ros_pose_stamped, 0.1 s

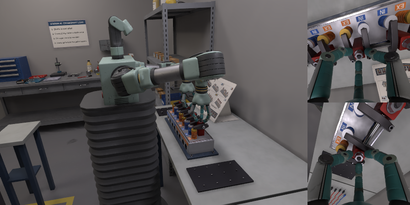R 423 -165 178, 0 0 -100, 100 0 0, 31, tips 0 -23 146, 20 12 147, -20 12 147. L 424 59 177, 0 0 -100, -26 96 0, 30, tips 0 23 146, 20 -12 146, -20 -12 146. Base. Camera 34 -1056 625, 15 93 -34, 98 -18 -6
right_pose: {position: {x: 0.4231, y: -0.1651, z: 0.1778}, orientation: {x: -0.708, y: -0.706, z: -0.001, w: 0.001}}
right_gripper: {position: 0.0307}
right_thumb: {thumb_x: 0.0000, thumb_y: -0.0231, thumb_z: 0.1462}
right_index: {index_x: 0.0202, index_y: 0.0116, index_z: 0.1466}
right_middle: {middle_x: -0.0205, middle_y: 0.0121, middle_z: 0.1467}
left_pose: {position: {x: 0.4243, y: 0.0591, z: 0.1767}, orientation: {x: 0.134, y: -0.991, z: 0.000, w: 0.001}}
left_gripper: {position: 0.0304}
left_thumb: {thumb_x: 0.0000, thumb_y: 0.0232, thumb_z: 0.1462}
left_index: {index_x: 0.0202, index_y: -0.0118, index_z: 0.1464}
left_middle: {middle_x: -0.0198, middle_y: -0.0118, middle_z: 0.1463}
base: {forward: 0.0000, left: 0.0000, turn_left: 0.000}

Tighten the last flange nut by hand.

right_pose: {position: {x: 0.4231, y: -0.1641, z: 0.1775}, orientation: {x: -0.663, y: -0.748, z: -0.001, w: 0.002}}
right_gripper: {position: 0.0255}
right_thumb: {thumb_x: 0.0000, thumb_y: -0.0201, thumb_z: 0.1462}
right_index: {index_x: 0.0162, index_y: 0.0096, index_z: 0.1467}
right_middle: {middle_x: -0.0165, middle_y: 0.0101, middle_z: 0.1467}
left_pose: {position: {x: 0.4244, y: 0.0592, z: 0.1768}, orientation: {x: 0.132, y: -0.991, z: 0.000, w: 0.001}}
left_gripper: {position: 0.0259}
left_thumb: {thumb_x: 0.0000, thumb_y: 0.0202, thumb_z: 0.1462}
left_index: {index_x: 0.0172, index_y: -0.0098, index_z: 0.1464}
left_middle: {middle_x: -0.0168, middle_y: -0.0098, middle_z: 0.1463}
